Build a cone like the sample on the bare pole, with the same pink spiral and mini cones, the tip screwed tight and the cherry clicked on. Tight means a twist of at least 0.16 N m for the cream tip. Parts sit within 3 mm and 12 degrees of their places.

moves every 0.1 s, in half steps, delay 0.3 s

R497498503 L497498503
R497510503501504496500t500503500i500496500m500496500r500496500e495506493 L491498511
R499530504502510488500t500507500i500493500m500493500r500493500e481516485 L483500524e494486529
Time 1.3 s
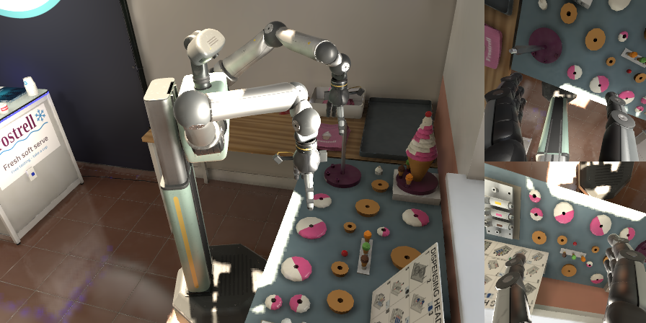C534 R529694491499600499501501600126t500425645i523574647m500574647r477574647e454613482 L574694594500600500498500400126t500576645i523426647m500426647r477426647e521620649

R501554506502516478500t500510500i500491500m500491500r500491500e467544465 L472500547e484470554
R501576508504524470500t500510500i500490500m500490500r500490500e457580442 L460502565e473460574
R504590514505528465500t500509500i500490500m500490500r500490500e457602436 L449502577e472466588
R509596518505530463500t500507499i500489499m500489499r500489499e461600447 L446504585e475478596
R515594523504528464500t500506499i500489499m500489499r500489499e475590458 L449504587
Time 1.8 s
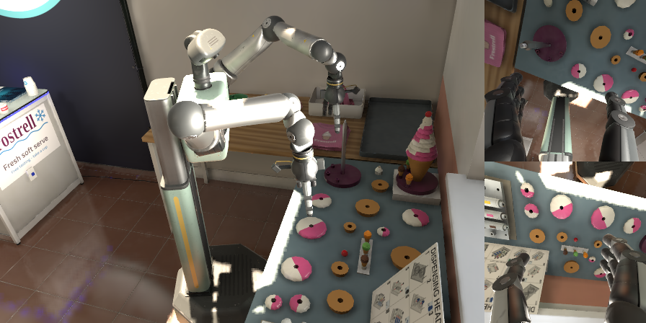C534 R530705492514599501514497599111t500434646i523563647m500563647r477563647e447622474 L569695603500600500498500400126t500576645i523426647m500426647r477426647e518614661

R520594529505526465500t500506500i500489500m500489500r500489500 L449504590
R525590536505524468500t500507500i500490500m500490500r500490500 L448504589
R528586541504522473500t500508499i500489500m500489500r500489500 L447504586
R533580545502520476500t500509500i500489500m500489500r500489500 L447504586
R540572549502518478500t500510500i500489500m500489500r500489500 L447502586
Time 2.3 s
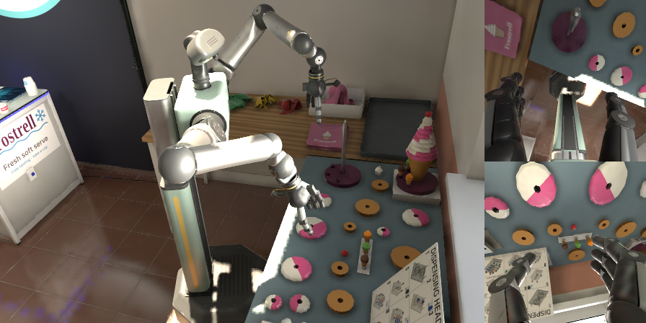C534 R535729497543590498534486593088t500443645i523548646m500548646r477548646e441642465 L557696624500600499498499400126t500576645i523426647m500426647r477426647e512610683

R547566556503514484500t500510500i500495500m500495500r500495500 L446502588
R550558562500510487500t500510500i500496500m500496500r500496500 L446504588e445512576
R555548566499506492500t500510500 L446506588e440516573
R559540567499504494500t500500499i500499500m500499500r500499500 L446504588e440524570
R558534568t500508499i500494499m500494499r500494499e586620555 L446504588e440532567
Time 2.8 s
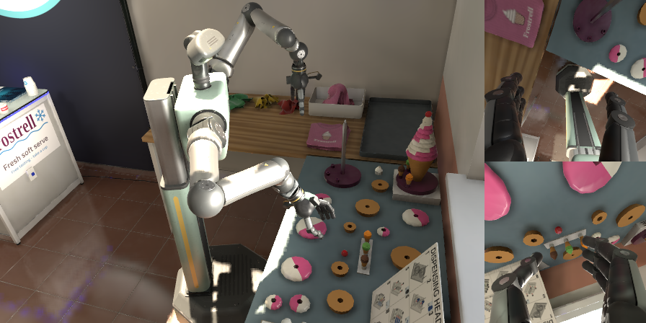C534 R548751513559580492545475585061t500456645i523535646m500535646r477535646e460677460 L541697651501600499498499400126t500576645i523426647m500426647r477426647e497613712

R555530568t500502500i500499500m500499500r500499500e584594561 L447504586e438538566
R547522556t500505500e569560551 L451502582e442538558
R532516539t500509499i500497500m500497500r500497500e548532537 L455502574e439526543
R516508521t500502500i500501500m500501500r500501500 L463502558e444510524
L472500537502500501500e457500511
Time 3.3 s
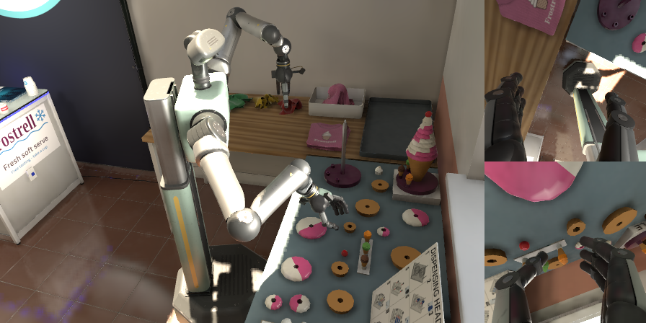C534 R564760531561579491546474585051t500463645i523532646m500532646r477532646e482707473 L528699675501600499498499400126t500576645i523426647m500426647r477426647e480623732

L484498520e479496503
Le496496499
hold
hold
hold
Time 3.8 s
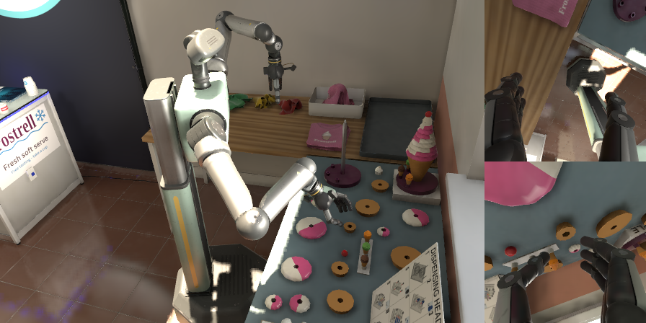C534 R567761533561579491546474585049t500466645i523532646m500532646r477532646e485709476 L522699685500600499498499400126t500576645i523426647m500426647r477426647e469625737

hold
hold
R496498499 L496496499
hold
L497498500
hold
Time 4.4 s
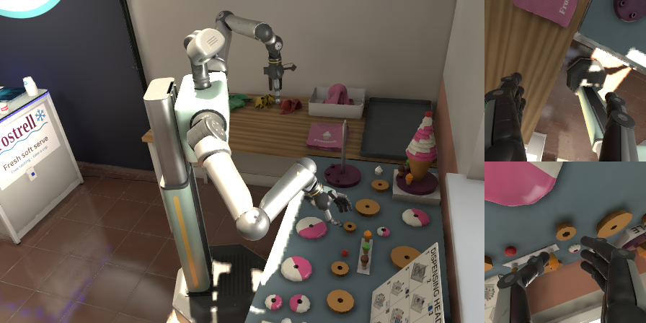C534 R567762533561579491546474585049t500466645i523532646m500532646r477532646e485709476 L522699685500600500498500400126t500576645i523426647m500426647r477426647e470625737

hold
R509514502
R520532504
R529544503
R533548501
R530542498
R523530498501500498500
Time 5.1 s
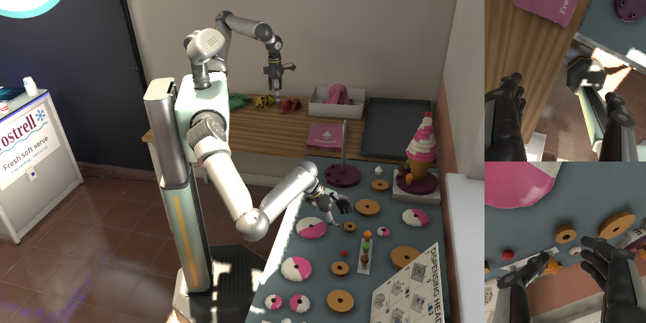C534 R570766534561579491546474585049t500466645i523533646m500533646r477533646e484712477 L522699685500600500498500400126t500576645i523426647m500426647r477426647e469625737

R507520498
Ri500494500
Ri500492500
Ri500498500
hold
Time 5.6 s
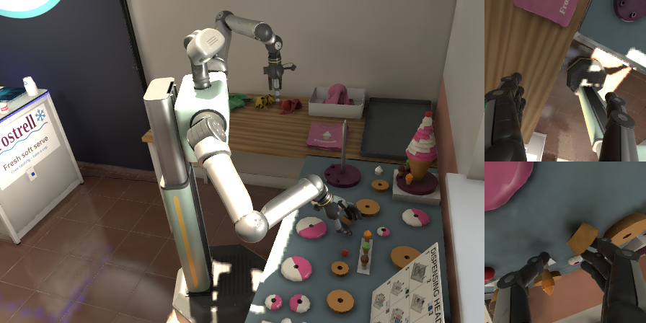C534 R576774534561579491547473584049t500466645i523539646m500533646r477533646e484714478 L522699685500600500498500400126t500576645i523426647m500426647r477426647e469625737

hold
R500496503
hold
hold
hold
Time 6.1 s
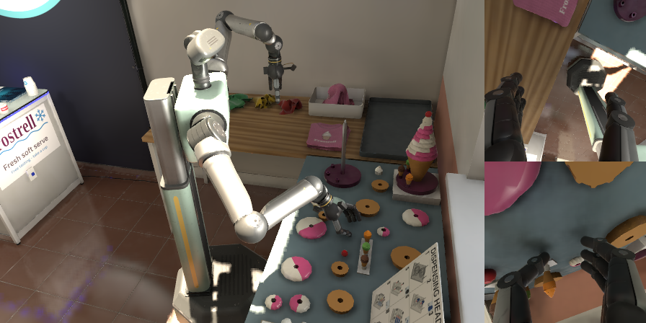C534 R575775533561579491546474585049t500466645i523533646m500533646r477533646e484714478 L522699685500600500498500400126t500576645i523426647m500426647r477426647e469625737

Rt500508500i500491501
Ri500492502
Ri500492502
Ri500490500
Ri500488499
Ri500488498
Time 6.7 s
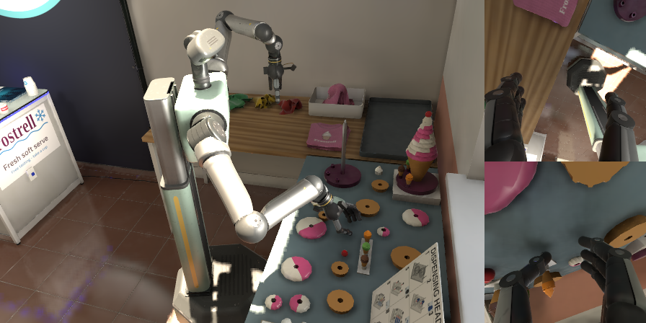C534 R576775533561579491546474585044t500471645i523526648m500533646r477533646e484714478 L522699685500600500498500400126t500576645i523426647m500426647r477426647e469625737

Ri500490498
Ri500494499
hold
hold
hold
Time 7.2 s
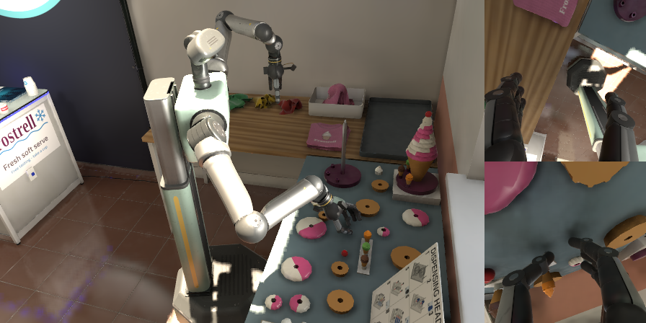C534 R576775533561579491546474585042t500473645i523512647m500533646r477533646e484714478 L522699685500600500498500400126t500576645i523426647m500426647r477426647e469625737

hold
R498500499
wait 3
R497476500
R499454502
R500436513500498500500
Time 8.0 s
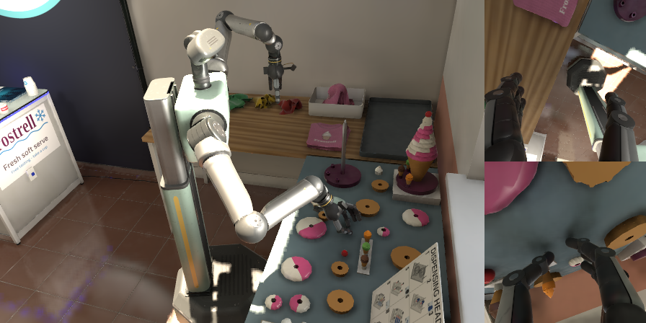C534 R576775533561579491546474585042t500473645i523510646m500533646r477533646e484714478 L522699685500600500498500400126t500576645i523426647m500426647r477426647e469625737

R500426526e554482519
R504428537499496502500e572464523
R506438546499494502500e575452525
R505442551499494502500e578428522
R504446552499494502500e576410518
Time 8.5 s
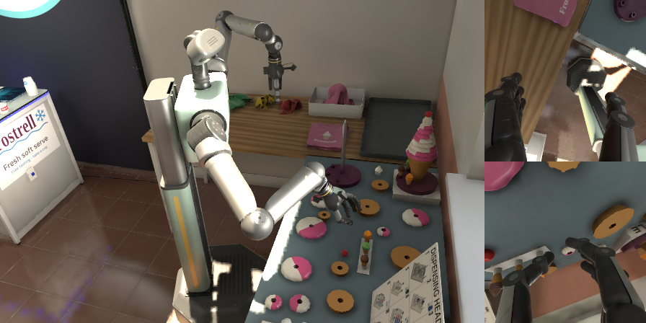C534 R576760537562578492545473585041t500473645i523510646m500533646r477533646e494709481 L522699685500600500498500400126t500576645i523426647m500426647r477426647e469625737

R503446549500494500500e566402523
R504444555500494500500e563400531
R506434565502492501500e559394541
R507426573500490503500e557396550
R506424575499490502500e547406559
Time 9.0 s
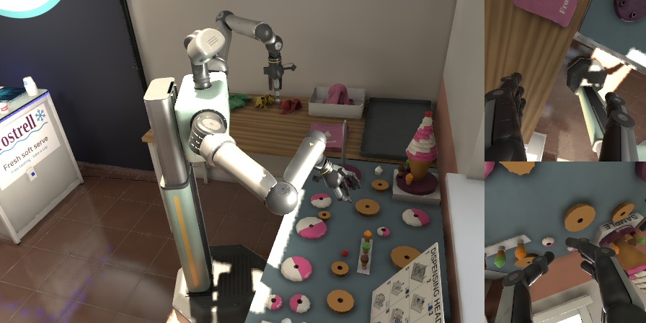C534 R579746551562578496539474588041t500473645i523510646m500533646r477533646e513686487 L522699685500600500498500400126t500576645i523426647m500426647r477426647e469625737

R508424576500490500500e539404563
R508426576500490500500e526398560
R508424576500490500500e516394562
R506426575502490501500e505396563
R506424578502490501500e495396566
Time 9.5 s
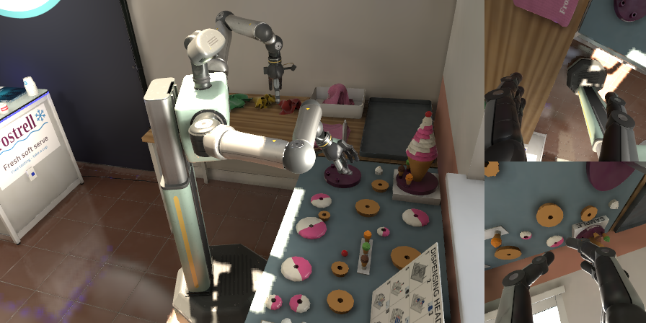C534 R582726571562579501531474591041t500473645i523510646m500533646r477533646e525657502 L522699685500600500498500400126t500576645i523426647m500426647r477426647e469625737

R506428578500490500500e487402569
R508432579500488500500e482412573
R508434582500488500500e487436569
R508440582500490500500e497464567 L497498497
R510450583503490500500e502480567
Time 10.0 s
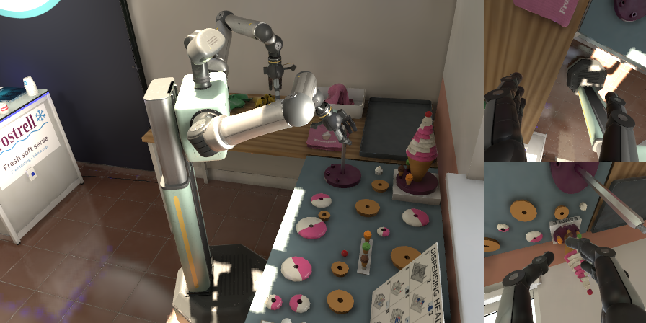C534 R585706593561579507523474594041t500473645i523510646m500533646r477533646e523629522 L522699685500600500498500400126t500576645i523426647m500426647r477426647e469625737

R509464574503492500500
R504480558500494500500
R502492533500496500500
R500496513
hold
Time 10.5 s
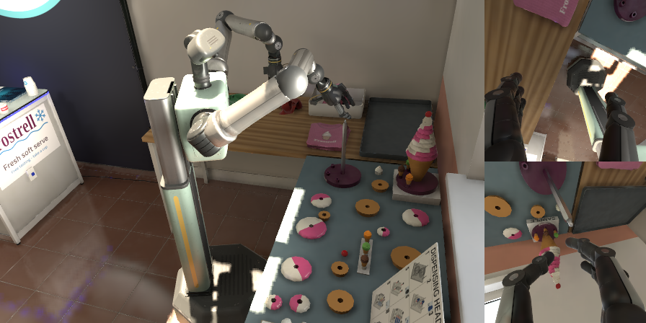C534 R588694614560579512515474595041t500473645i523510646m500533646r477533646e523623536 L522699685500600500498500400126t500576645i523426647m500426647r477426647e469625737

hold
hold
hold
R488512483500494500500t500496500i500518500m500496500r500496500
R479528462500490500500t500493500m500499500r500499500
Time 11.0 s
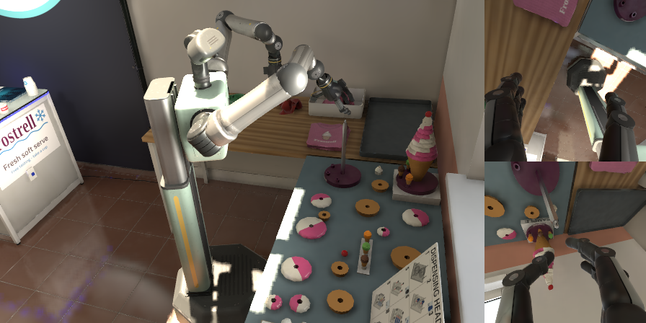C534 R589693618560579513514474596041t500473645i523510646m500533646r477533646e524623540 L522699685500600500498500400126t500576645i523426647m500426647r477426647e469625737

R471544437501486498500t500490500i500519500m500503500r500503500
R464556424501482498500i500514500e496530404
R460564416500480500500e488536397
R459564417500480500500e483544395
R458564419500480500500e477550396
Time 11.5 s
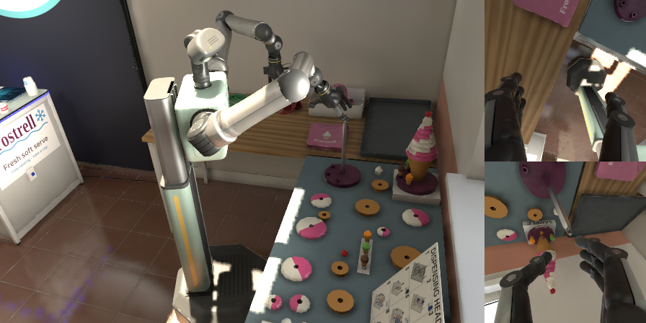C534 R584701610559579518505474596048t500466645i523528647m500533646r477533646e524628524 L522699685500600499498499400126t500576645i523426647m500426647r477426647e469625737

R459564420500480500500e468556397
R459566417500480500500i500501500e458562396
R458568416500480500500e447566397
R459564420500480500500
R459568420500480500500
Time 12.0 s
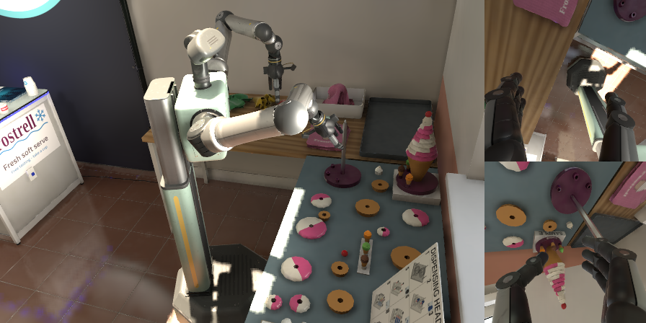C534 R574717590555579528488474596054t500463645i523535647m500535646r477535646e518638501 L522699685500600499498499400126t500576645i523426647m500426647r477426647e469625737

R461568421500480500500
R463570423500480500500
R463572426500478500500
R463574426500478500500
R466574431500480500500
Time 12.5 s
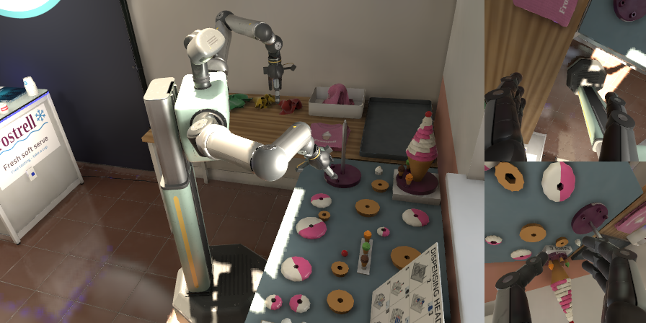C534 R561738566548579539469474592054t500463645i523535647m500535646r477535646e493661471 L522699685500600499498499400126t500576645i523426647m500426647r477426647e469625737

R468572438500482500500
R477556453500486500500
R484538469498490499500
R491518485
R495506496500498500500
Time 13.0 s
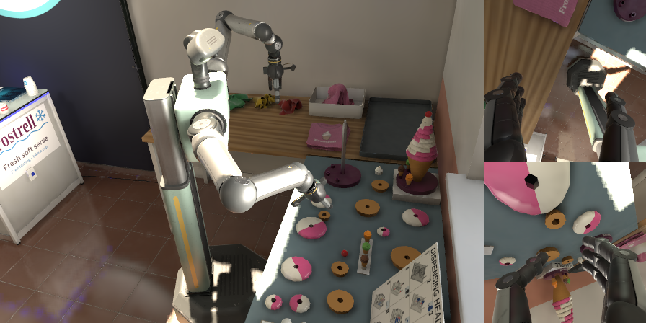C534 R552756549540579546454474585054t500463645i523535647m500535646r477535646e476671463 L522699684500600500498500400126t500576645i523426647m500426647r477426647e469625737

hold
hold
hold
R504514511t500501500i500499500
R510530519t500506500i500497500m500497500r500497500
R515544525t500501500i500499500m500499500r500499500
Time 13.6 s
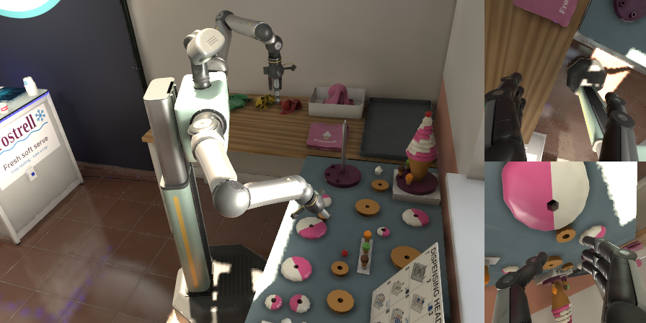C534 R550762545538579548450474582054t500463645i523535647m500535646r477535646e473672462 L522699684500600500498500400126t500576645i523426647m500426647r477426647e470625737

R519550531t500504500i500497500m500498500r500498500
R516542528t500499500i500499500m500500501r500500501
R512526517
R504512508t500499500
hold
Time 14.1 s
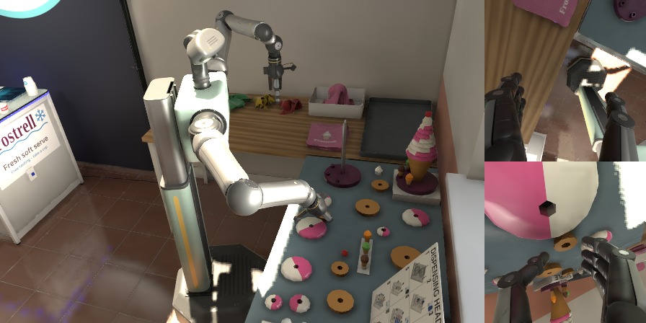C534 R554773551538579548450474582049t500466645i523533647m500533646r477533646e486676467 L522699685500600500498500400126t500576645i523426647m500426647r477426647e470625737

Rm500500499r500500499
hold
Rt500508500i500492500
Ri500492502
Ri500492502
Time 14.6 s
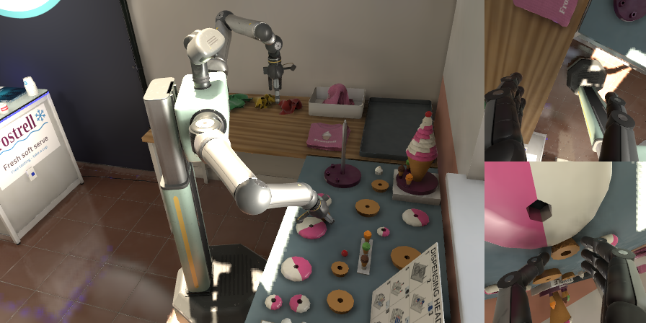C534 R555775553538579548450474582050t500465645i523533647m500533646r477533646e488676468 L522699684500600500498500400126t500576645i523426647m500426647r477426647e469625737

R499498502t500504500i500491501
Rt500504500i500489500
Rt500506500i500488499
Rt500508499i500489498
Rt500510499i500489498
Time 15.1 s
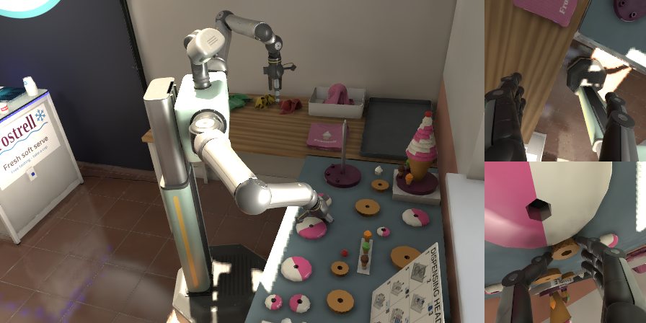C534 R555775553538579548450474582044t500471645i523524649m500533646r477533646e488676468 L522699685500600500498500400126t500576645i523426647m500426647r477426647e470625737

Rt500511498
Rt500512497
hold
hold
R498478499
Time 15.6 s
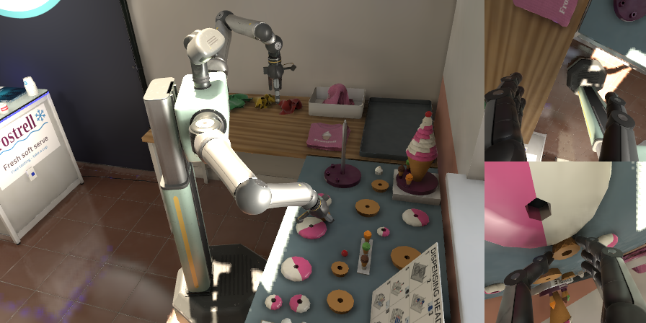C534 R555775553538579548450474582042t500474646i523525650m500533646r477533646e488676468 L522699685500600500498500400126t500576645i523426647m500426647r477426647e470625737

R499454502
R503434513500504500500
R508422525500508500500
R517416540500512500500e527468512
R524416553500514500500e545460524
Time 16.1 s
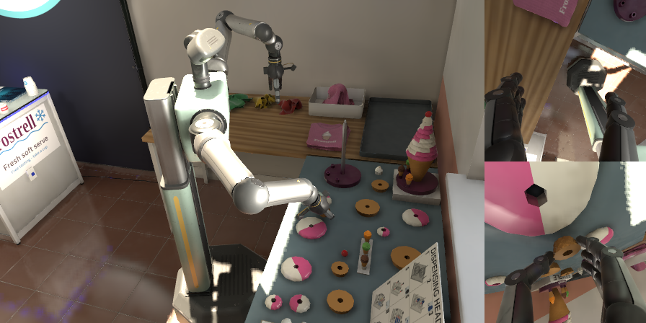C534 R555767554539579548451474583041t500475645i523526651m500533646r477533646e485674467 L522699684500600500498500400126t500576645i523426647m500426647r477426647e470625737

R527418561500518500500
R528418564499520502500
R526418566500520500500
R528416567500520500500
R528420567500520500500e568434574
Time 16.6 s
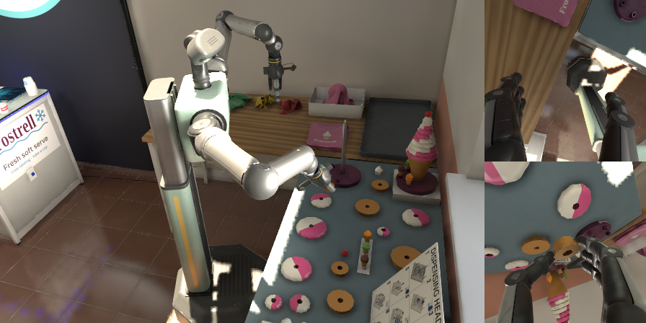C534 R563744567545579541464474589041t500475645i523526651m500533646r477533646e498664473 L522699685500600500498500400126t500576645i523426647m500426647r477426647e470625737

R529418568500520500500e562428582
R529418565500520500500e552430584
R526418566500520500500
R528418567500520500500
R528422567500520500500
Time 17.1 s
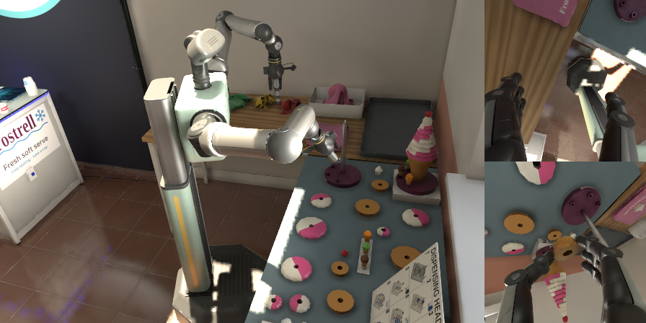C534 R572722586553579532481474595040t500475645i523526651m500533646r477534646e515646493 L522699685500600500498500400126t500576645i523426647m500426647r477426647e469625737

R531426569500520500500
R531428572500520500500e517448605
R533436573500520500500e512454608
R533446573500520500500e509468606
R527466558500516500500e507484586
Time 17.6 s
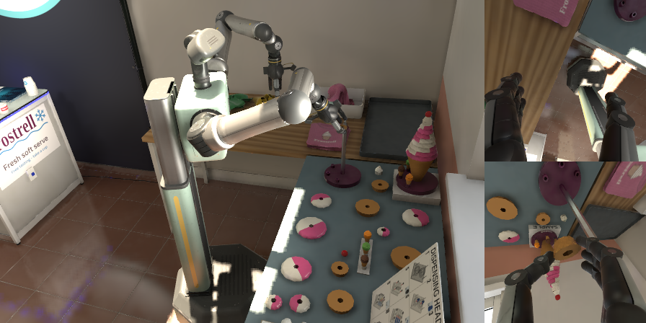C534 R582701605558579522499474597040t500475645i523526651m500533646r477534646e523630519 L522699685500600500498500400126t500576645i523426647m500426647r477426647e469625737

R517482540501510498500e504494558
R509492518
hold
hold
hold
